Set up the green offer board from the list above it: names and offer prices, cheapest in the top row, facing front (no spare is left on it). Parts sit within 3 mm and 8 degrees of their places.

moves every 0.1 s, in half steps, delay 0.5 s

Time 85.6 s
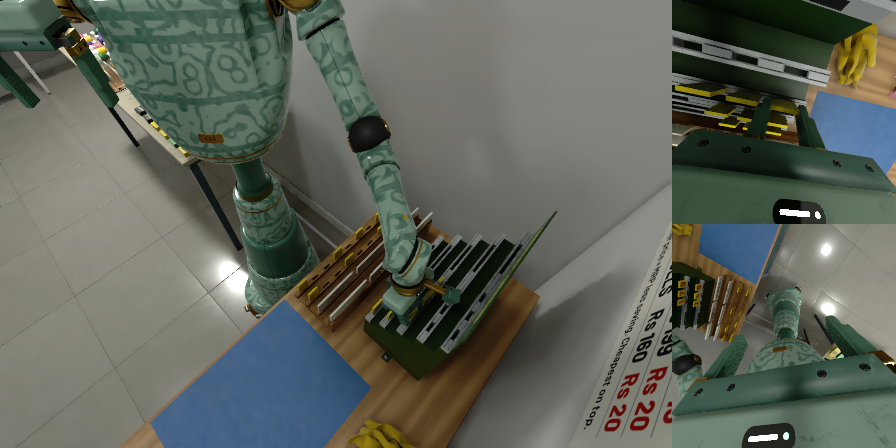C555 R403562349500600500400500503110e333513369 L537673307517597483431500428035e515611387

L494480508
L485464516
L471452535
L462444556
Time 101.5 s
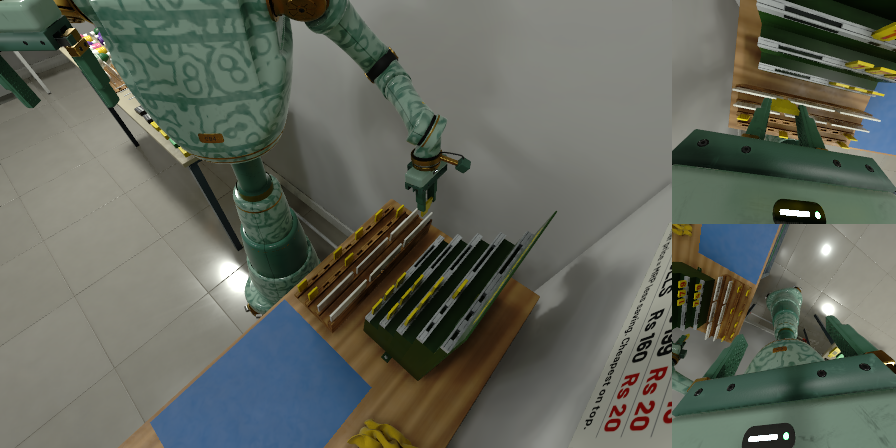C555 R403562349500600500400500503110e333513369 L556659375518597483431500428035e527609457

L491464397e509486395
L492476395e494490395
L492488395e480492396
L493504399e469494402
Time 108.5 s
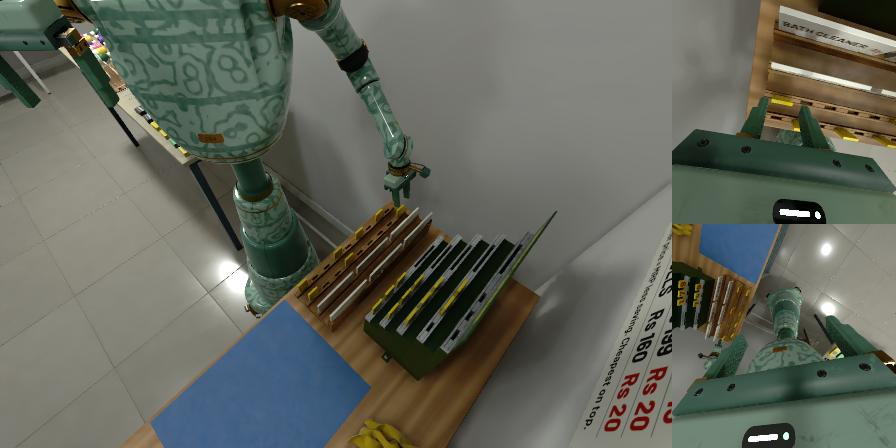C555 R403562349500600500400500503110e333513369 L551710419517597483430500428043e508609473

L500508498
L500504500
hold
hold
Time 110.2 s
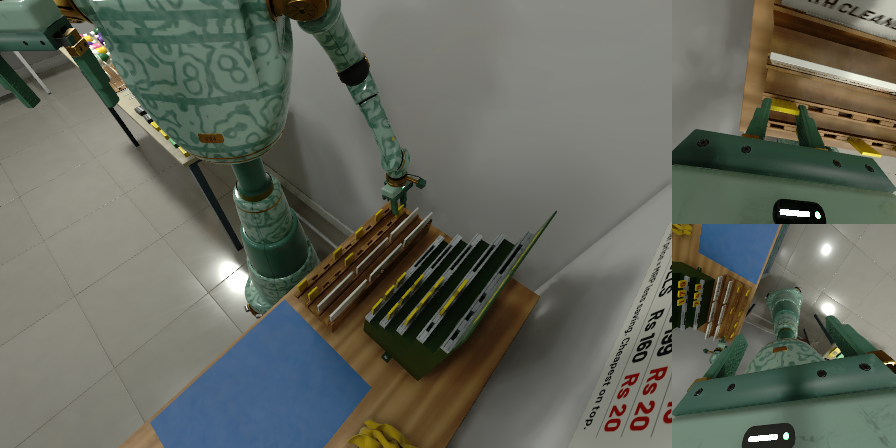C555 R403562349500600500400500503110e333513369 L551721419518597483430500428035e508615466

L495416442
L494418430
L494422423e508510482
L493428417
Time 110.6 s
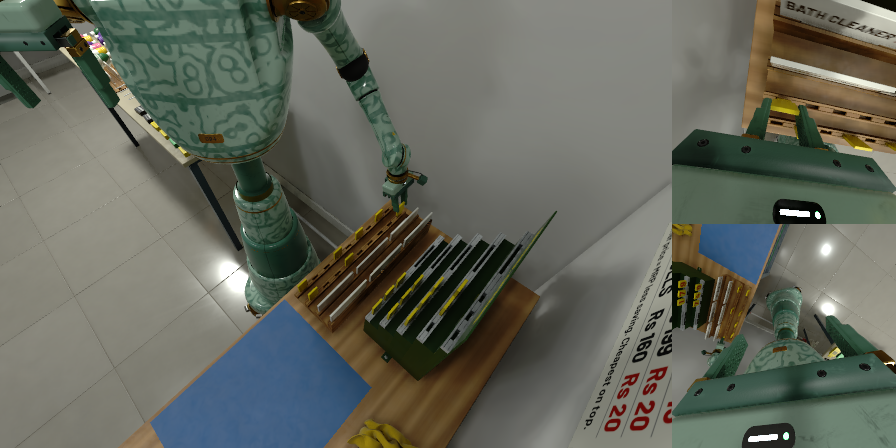C555 R403562349500600500400500503110e333513369 L551715418518597483430500428035e508612470

L488432414
L488434414
L492436414
L494436413
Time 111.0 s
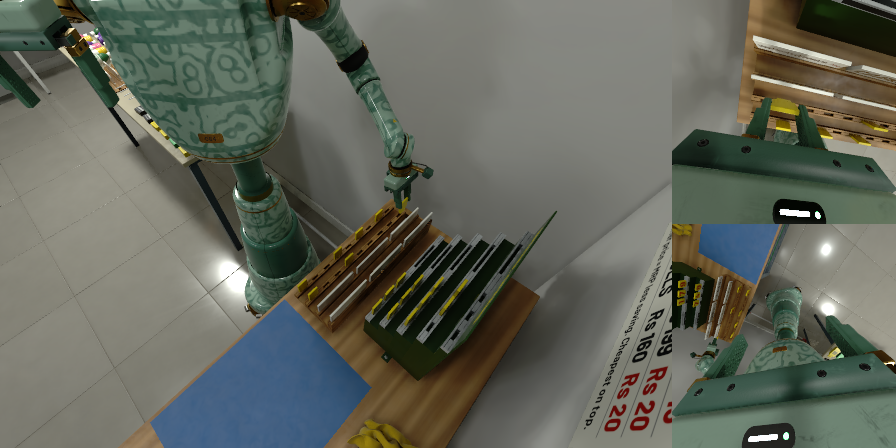C555 R403562349500600500400500503110e333513369 L549697407518597483430500428035e508610472

L492436412
L491440410
L490444406
L492448403
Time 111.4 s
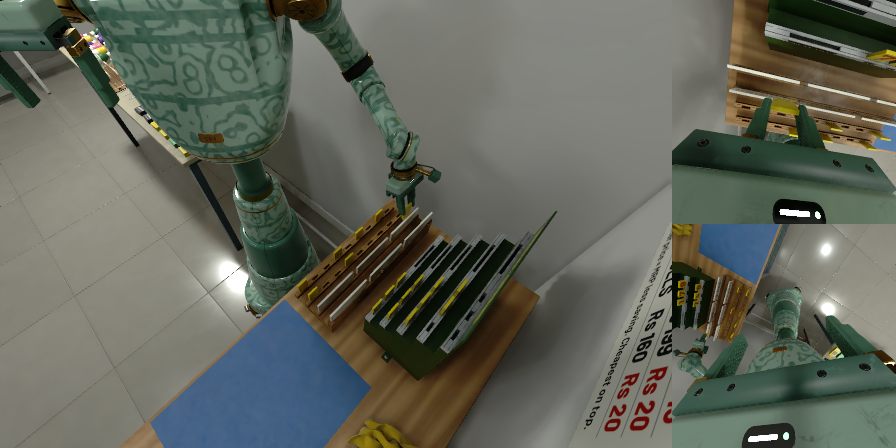C555 R403562349500600500400500503110e333513369 L547681388518597483430500428035e512614464

L494450405
L496450402
L494452403498500500500
L494456405
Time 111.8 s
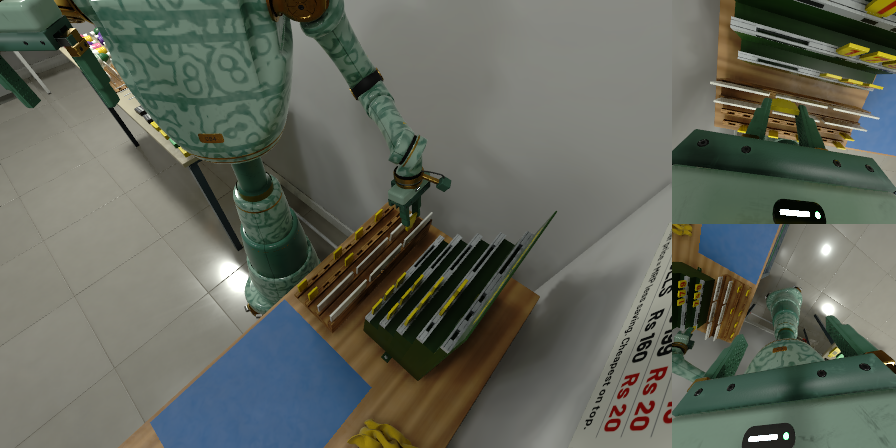C555 R403562349500600500400500503110e333513369 L546667369518597483430500428035e518618448

L496460402
L497466400
L497472398
L499484398
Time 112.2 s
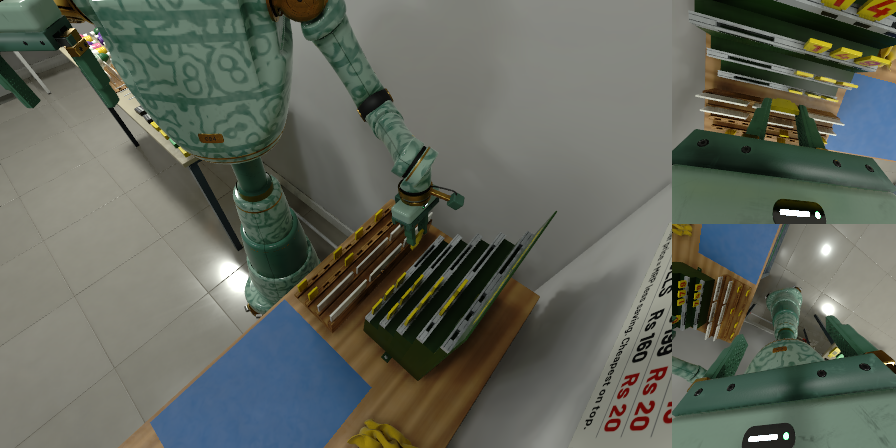C555 R403562349500600500400500503110e333513369 L544656347518597484430501428035e522619425

L503500399
L508520418
L512538446
L510540471
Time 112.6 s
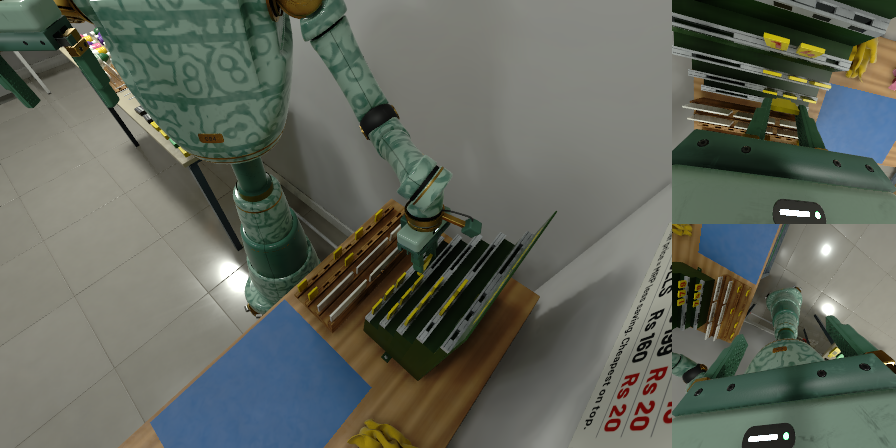C555 R403562349500600500400500503110e333513369 L543648325517597484431500428035e522615402

L504532491
L500520500
L498512500
hold
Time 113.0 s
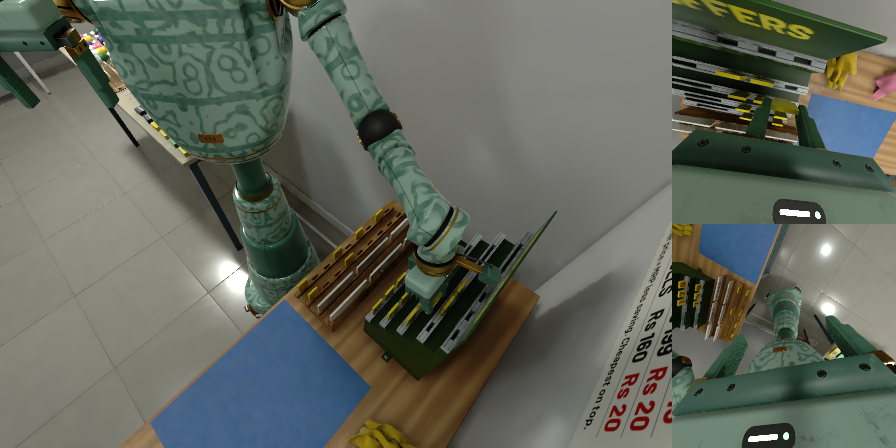C555 R403562349500600500400500503110e333513369 L544648303517597484431501428035e520604382

L498504500
hold
hold
hold
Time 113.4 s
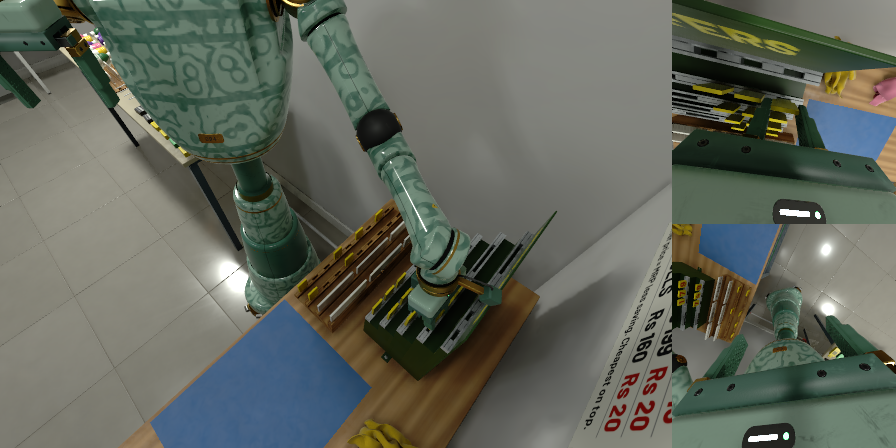C555 R403562349500600500400500503110e333513369 L546654299518597483431500428035e519602379

hold
hold
L500504502
L500508502
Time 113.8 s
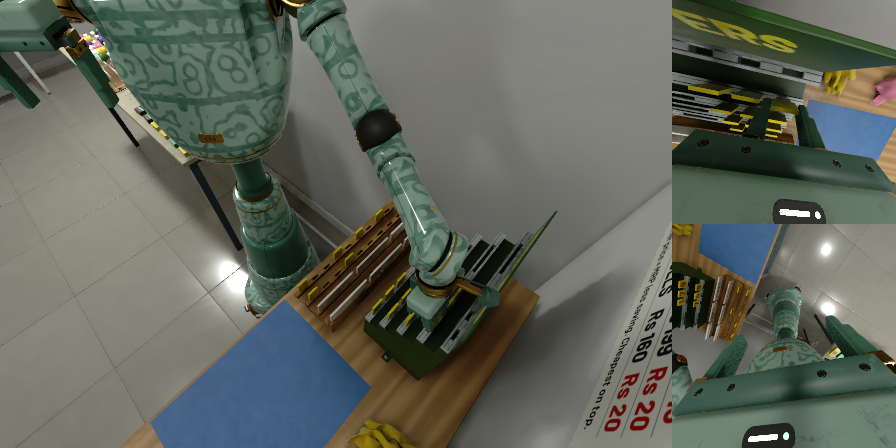C555 R403562349500600500400500503110e333513369 L545655299518597483430500428035e519602379

L500508502
L500508500
L500510500
L500514500
L502514500
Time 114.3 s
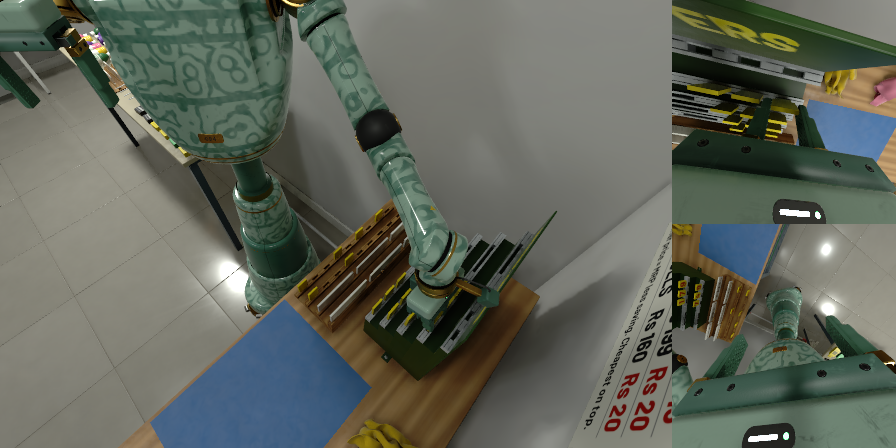C555 R403562349500600500400500503110e333513369 L546656299517597483430500428035e519602379

L502512500
hold
L502504500
hold
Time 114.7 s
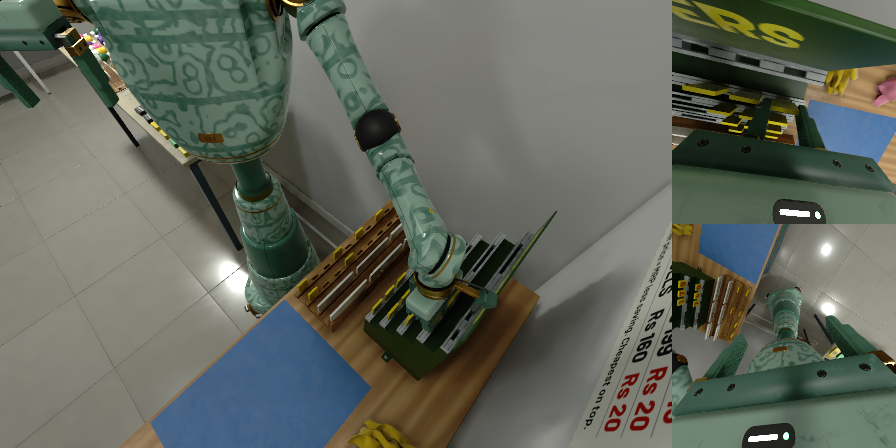C555 R403562349500600500400500503110e333513369 L545658299517597483430500428035e518602379

hold
L500504500500500500514
L500502502500500500508
hold
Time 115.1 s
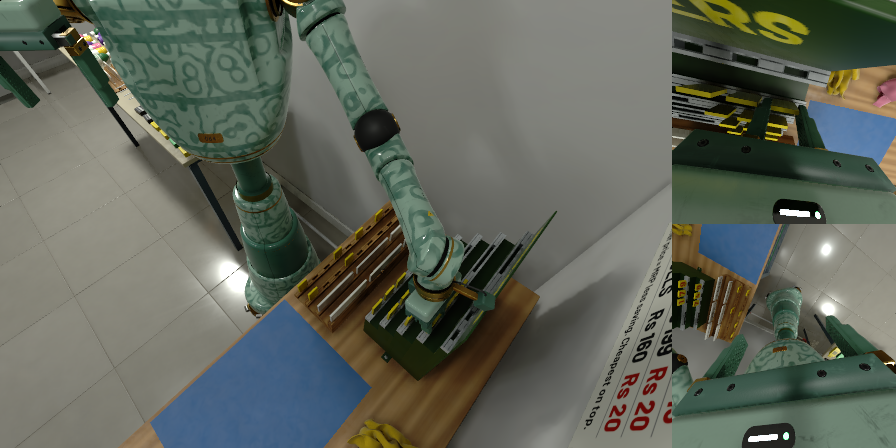C555 R402562349500600500400500503110e333513369 L545660299518597483430500428035e518602379

hold
L498498500
L496494501
L492480508
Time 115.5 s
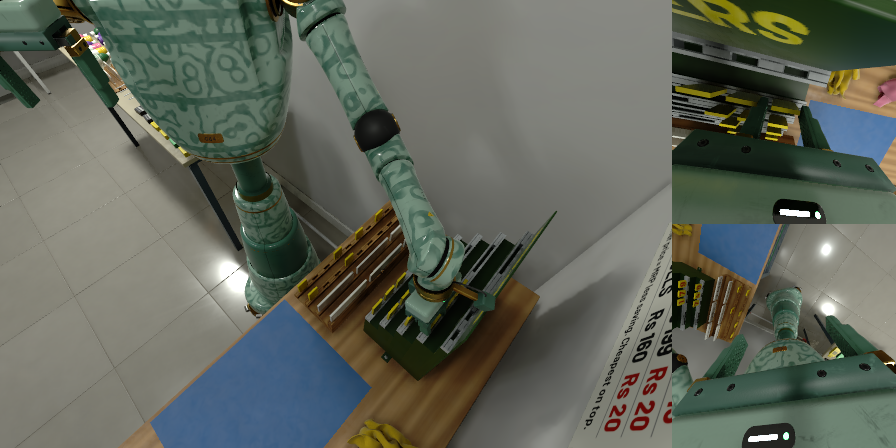C555 R403562349500600500400500503110e333513369 L545660299517597483430500428049e518602379

L486464518
L478444528
L471430542
L469432563
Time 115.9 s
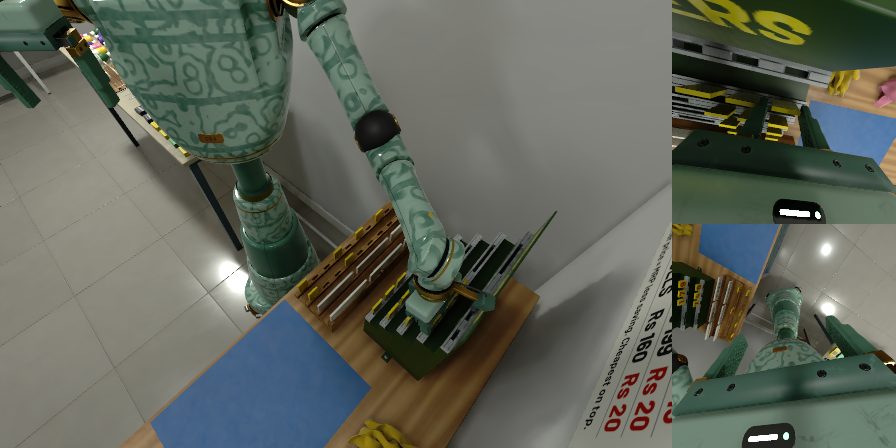C555 R403562349500600500400500503110e333513369 L545660299517597483430500428043e518602379

L471442579
L475462594e490542562
L478484602
L481502605
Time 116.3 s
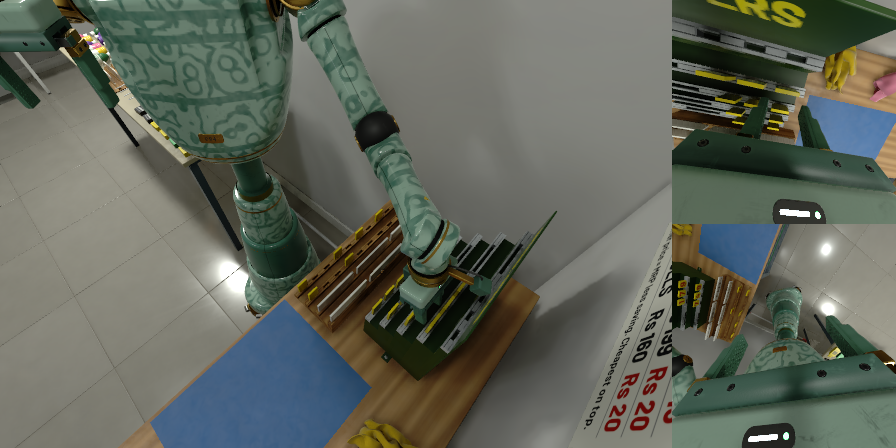C555 R403562349500600500400500503110e333513369 L541651304517597483430500428043e518606383

L482516607
L485528604
L489540603
L493546600
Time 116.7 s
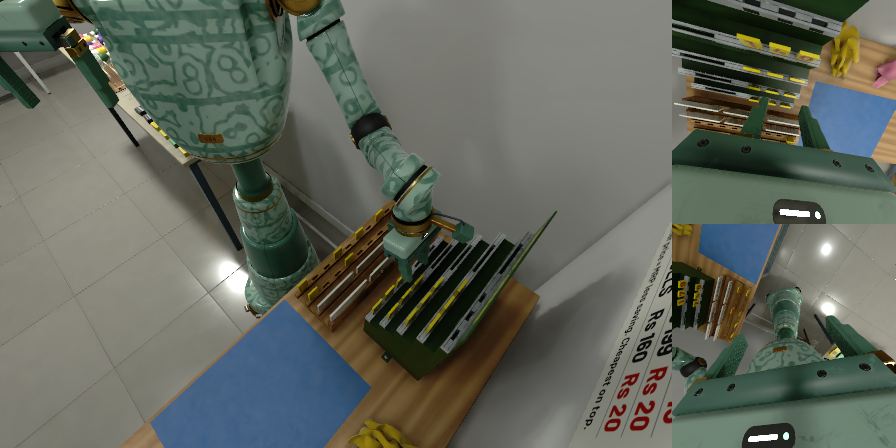C555 R403562349500600500400500503110e333513369 L535640322518597482430499428043e517615396

L494550598
L497552595
L499556593
L498560589
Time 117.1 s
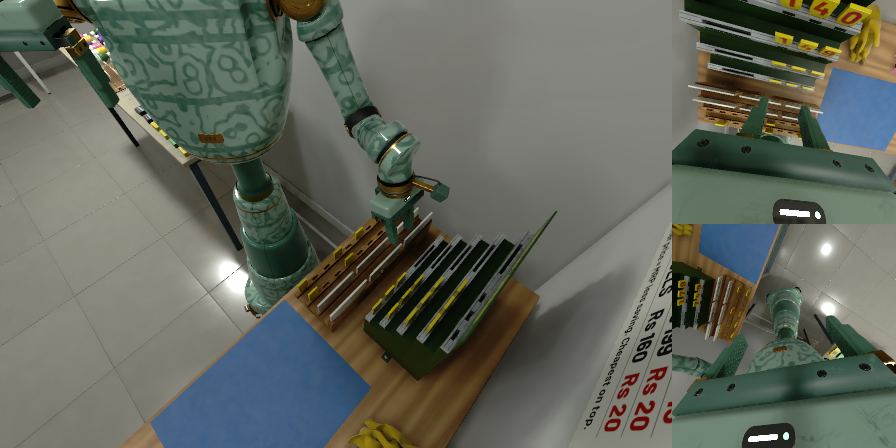C555 R403562349500600500400500503110e333513369 L531644345518597482430499428043e513623416

L500566586
L501568584
L501570582
L502572578
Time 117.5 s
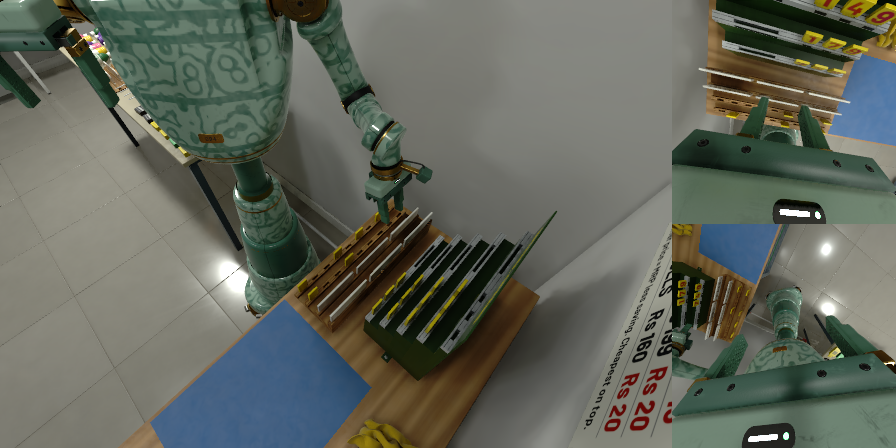C555 R403562349500600500400500503110e333513369 L531655366517597483430500428043e511623441

L501574576
L501576574
L502578571
L501580567
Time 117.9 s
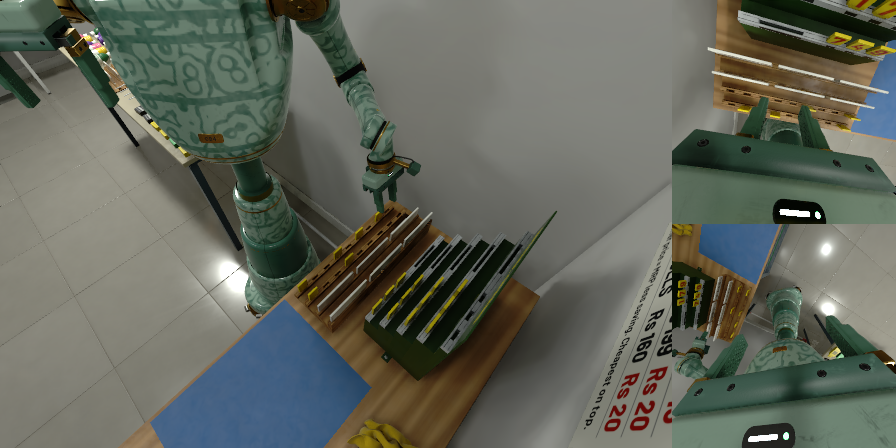C555 R403562349500600500400500503110e333513369 L531670385517597483430500428043e506617463

L500582564
L501588557
L503588547
L501582533
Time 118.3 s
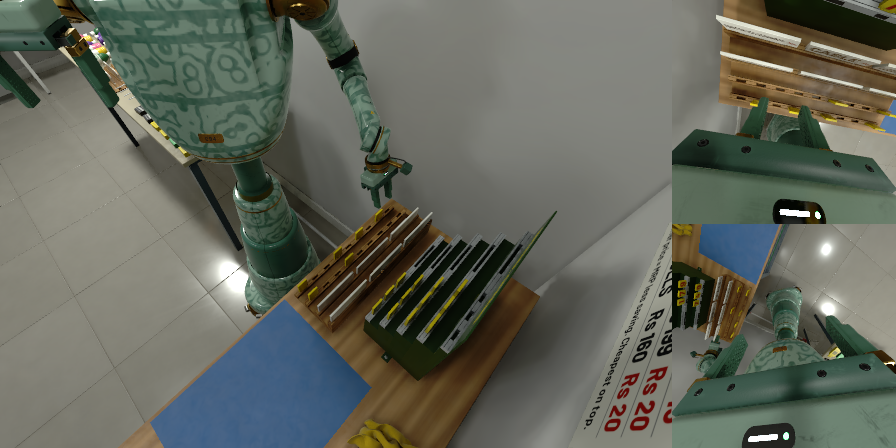C555 R403562349500600500400500503110e333513369 L531688402517597483430500428043e501610476

L501572520
L500556508
L500542502
L500528498
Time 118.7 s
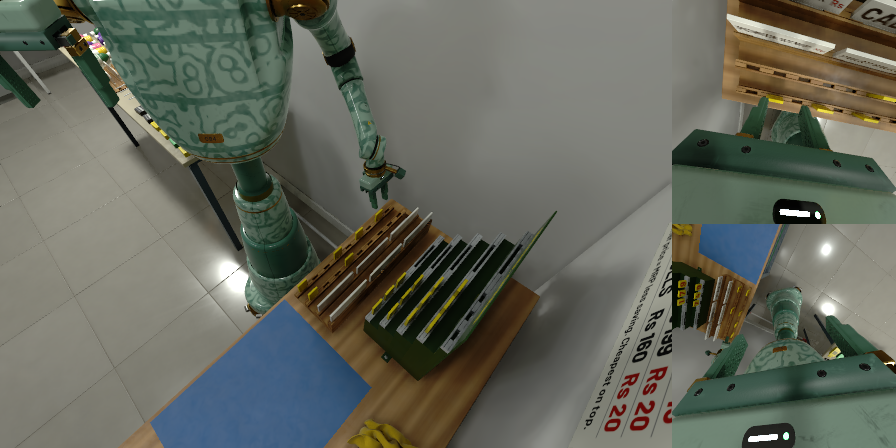C555 R403562349500600500400500503110e333513369 L531707416517597483430500428043e499609478

L500520498
L500512500
L500506500
hold
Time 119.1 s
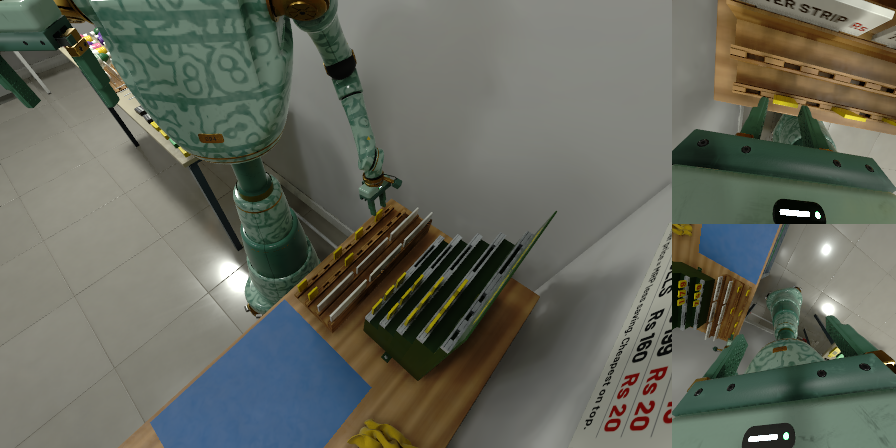C555 R403562349500600500400500503110e333513369 L532722419517597483430500428043e499614472

hold
L500500500
hold
hold
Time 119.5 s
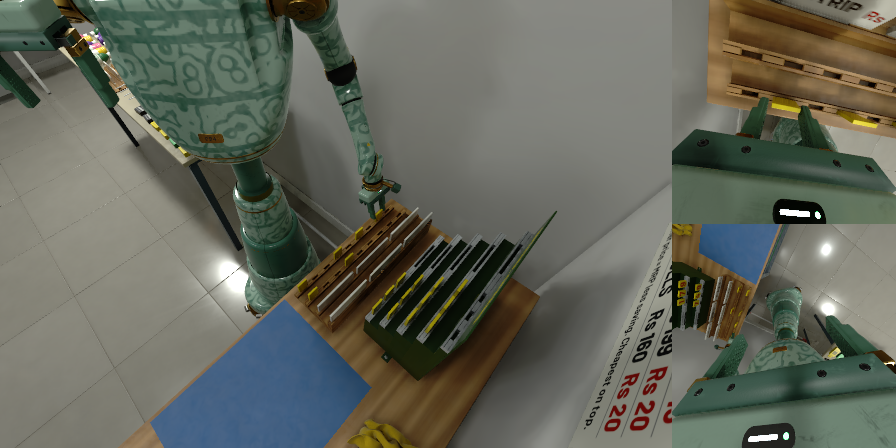C555 R403562349500600500400500503110e333513369 L532726419517597483430500428043e500616468

L500500500500500500460
L500500500500500500460
L500500500500500500460
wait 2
L500498502500500500490
L500496502500500500490
L500480502500500500490
L502460500
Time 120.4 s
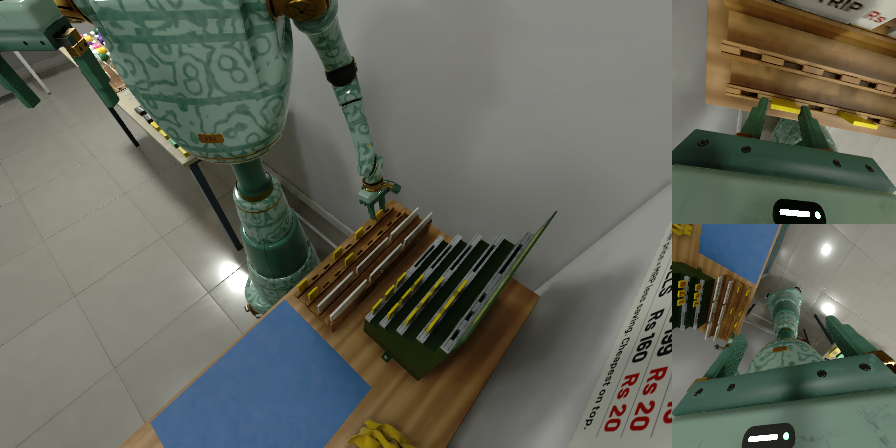C555 R403562349500600500400500503110e333513369 L532727419517597483430500428035e500617468

L505438486
L509420469
L518416453
L522418437
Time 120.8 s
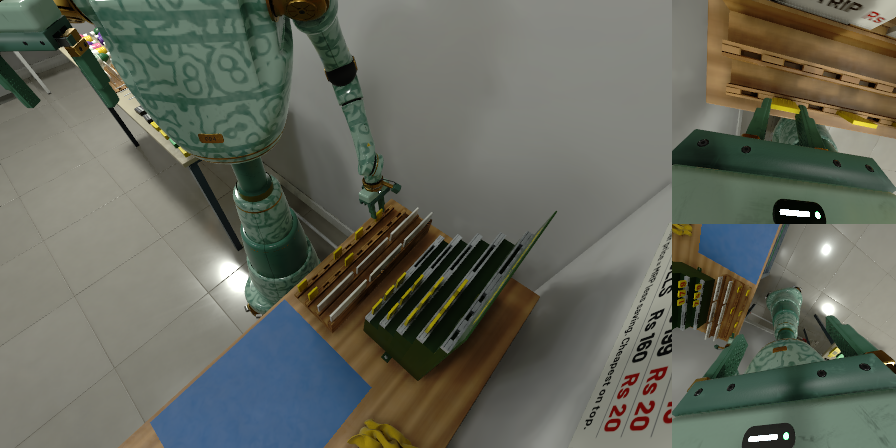C555 R403562349500600500400500503110e333513369 L532726419517597483430500428035e500616468

L525422431
L524424427
L527426424
L529430421
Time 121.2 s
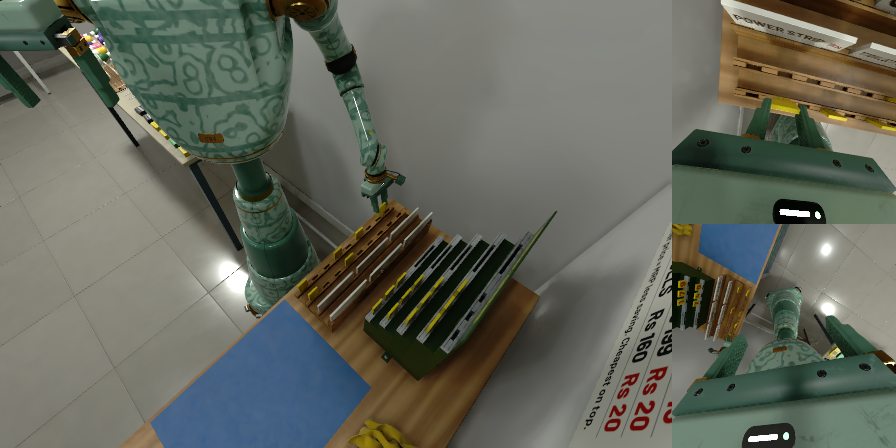C555 R403562349500600500400500503110e333513369 L533711415517597483430500428035e500612474

L530432419
L530432419
L530434417
L530434415
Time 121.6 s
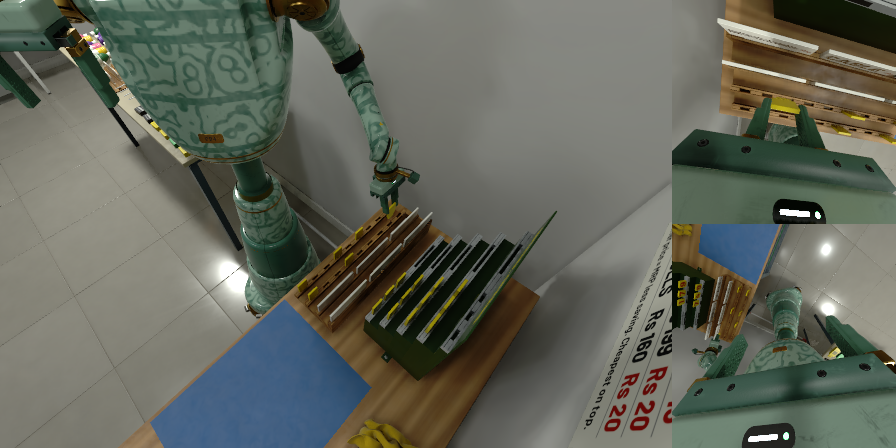C555 R403562349500600500400500503110e333513369 L539694399517597483430500428035e505612472

L530434415
L530434417
L530438417
L528442418
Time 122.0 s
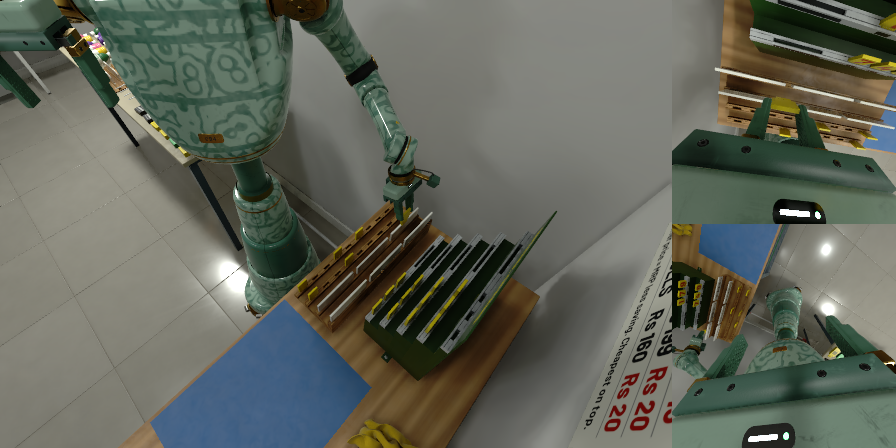C555 R403562349500600500400500503110e333513369 L545678381517597483430500428035e514615461

L530444417
L529444413
L531444411
L531444413
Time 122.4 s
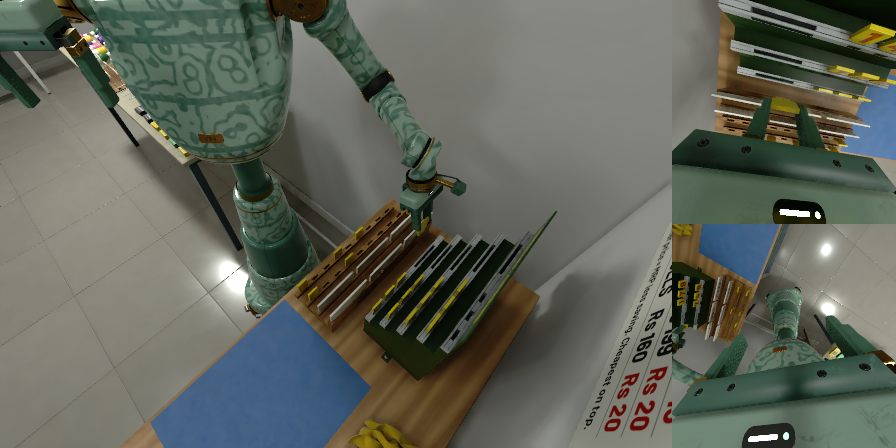C555 R403562349500600500400500503110e333513369 L552664363517597483430500428035e524616444

L531446411
L530450409
L531456411
L528468419
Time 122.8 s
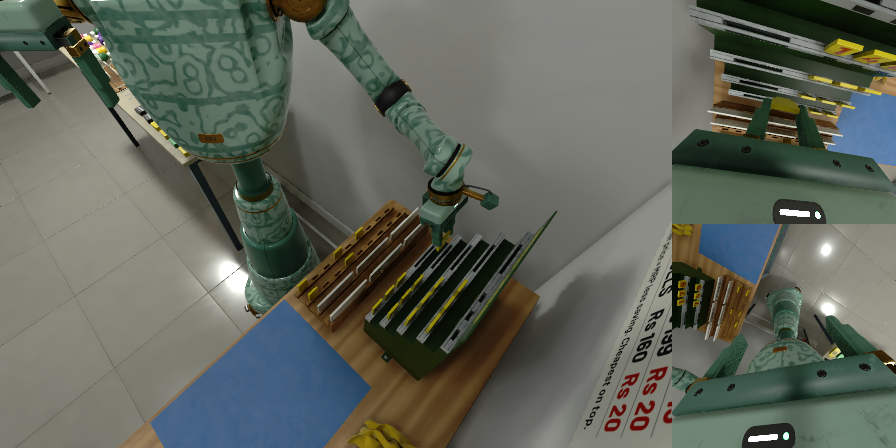C555 R403562349500600500400500503110e333513369 L559652343517597484430500428035e532612425

L522490435
L514510456
L507520478
L501520494
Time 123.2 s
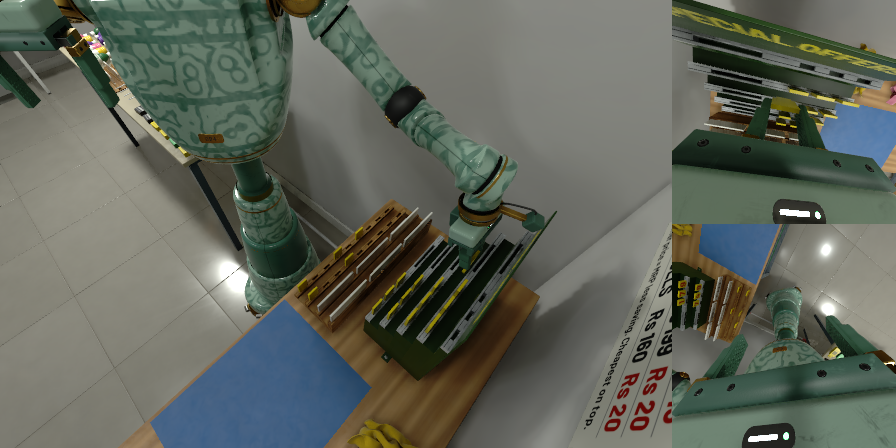C555 R403562349500600500400500503110e333513369 L566640323517597484431500428035e535604402

L498516500
L499510502
hold
L500502500
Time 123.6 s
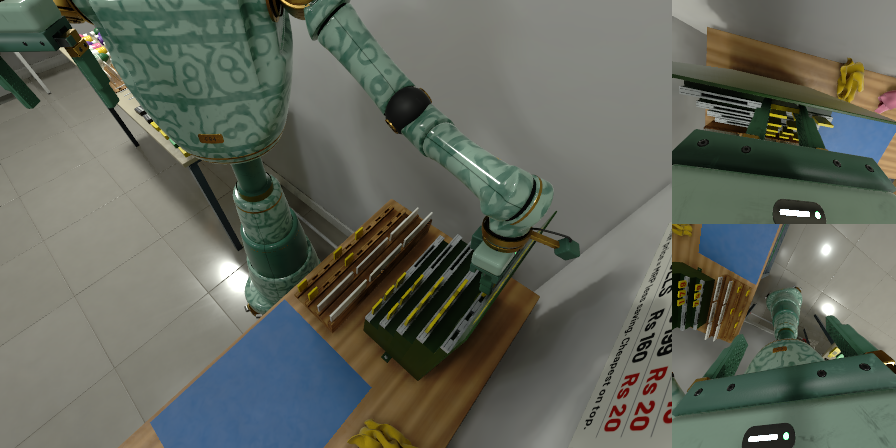C555 R403562349500600500400500503110e333513369 L571639311517597484431500428035e534595387

hold
hold
hold
hold
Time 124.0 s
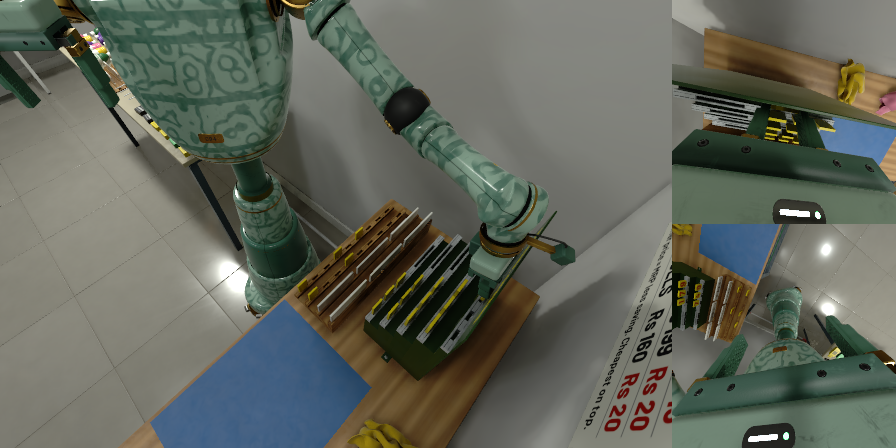C555 R403562349500600500400500503110e333513369 L571642310517597483430500428035e533595386

L499500502
L500502502
L500504502
L500508502
L500510500
L500510500
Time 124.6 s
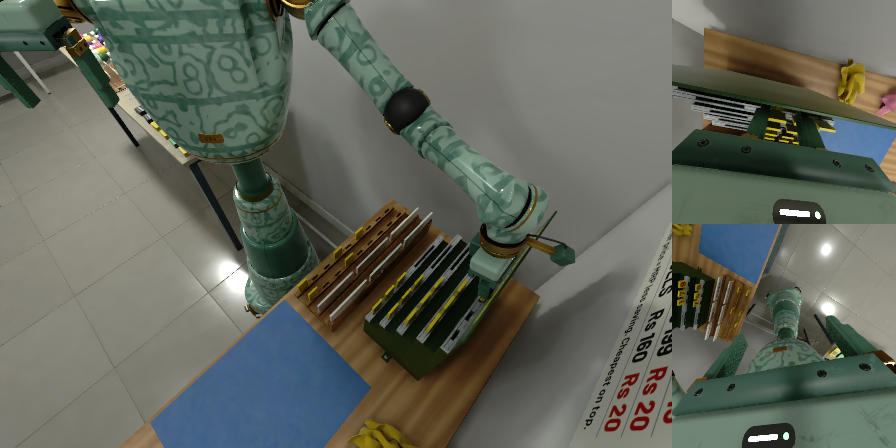C555 R403562349500600500400500503110e333513369 L571642310517597483430500428035e533595386

L500510500
L500510500
L500508500
L500508500
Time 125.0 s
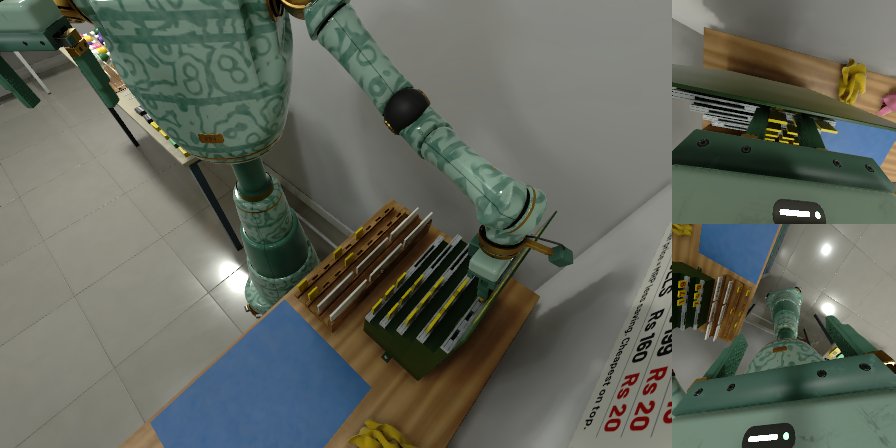C555 R403562349500600500400500503110e333513369 L571644311517597483430500428035e533596386

hold
hold
L500500502500500500514
L500500502500500500508
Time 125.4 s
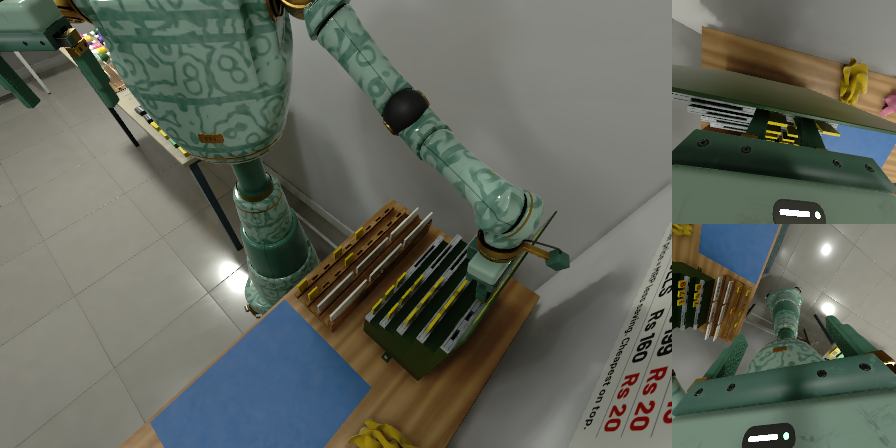C555 R403562349500600500400500503110e333513369 L571646310517597483430500428035e532596386

hold
hold
hold
L499496502
